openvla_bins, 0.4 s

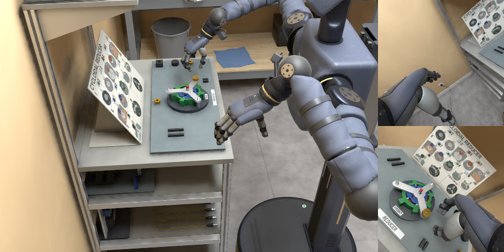R 25 -246 1746, 3 76 65, -96 21 -21, 33, tips 15 23 124, 23 71 126, 7 71 125, -10 40 66, -22 39 59. L 136 21 1082, 2 76 65, 100 -3 1, 96, tips 15 12 123, 21 -106 124, 4 -106 125, -13 -107 122, -28 -104 102. Base. Camera 1053, -2 -76 -65

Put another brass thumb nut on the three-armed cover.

121 101 186 126 85 93 89 128 128 128 128 128 128 128 128 128 128 128 128 128 128 128 128 128 128 128 128 128 255 128 128 128 128 128 128 128 128 128 128 128 128 128 128 128 128 128 128
